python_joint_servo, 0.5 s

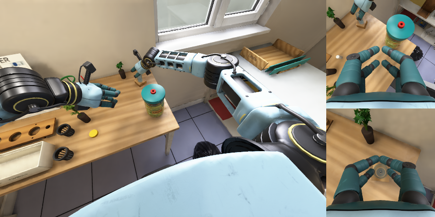R joints 81 23 -94 59 -105 37 -74, 722 -91 93, 61 31 -73, 45 -89 -1, 0, tips 19 -10 127, 19 4 125, -19 22 131, -19 -22 131. L joints 95 57 -87 132 -101 55 -63, 439 49 234, 40 -54 -74, -80 -60 1, 4, tips 19 10 132, 19 -10 131, -19 -10 131, -19 10 131. Torso joints 732. Base. Camera 120 -26 559, 50 -20 -84, -37 -93 0
right.servo_j([1.405, 0.399, -1.639, 1.031, -1.826, 0.642, -1.284])
right.gripper.move(0.000)
right.move_thumb(0.019, -0.010, 0.127)
right.move_index(0.019, 0.004, 0.125)
right.move_middle(-0.019, 0.022, 0.131)
right.move_ring(-0.019, -0.022, 0.131)
left.servo_j([1.662, 1.003, -1.522, 2.304, -1.756, 0.957, -1.099])
left.gripper.move(0.004)
left.move_thumb(0.019, 0.010, 0.132)
left.move_index(0.019, -0.010, 0.131)
left.move_middle(-0.019, -0.010, 0.131)
left.move_ring(-0.019, 0.010, 0.131)
torso.move(0.732)
base.move(0.000, 0.000, 0.000)

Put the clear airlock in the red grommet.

right.servo_j([1.461, 0.433, -1.622, 1.094, -1.808, 0.704, -1.279])
right.move_thumb(0.019, -0.008, 0.126)
right.move_index(0.019, 0.003, 0.123)
right.move_middle(-0.019, 0.001, 0.123)
right.move_ring(-0.019, -0.001, 0.122)
left.servo_j([1.662, 1.003, -1.522, 2.305, -1.756, 0.957, -1.098])
left.gripper.move(0.003)
left.move_thumb(0.019, 0.010, 0.131)
left.move_index(0.019, -0.011, 0.131)
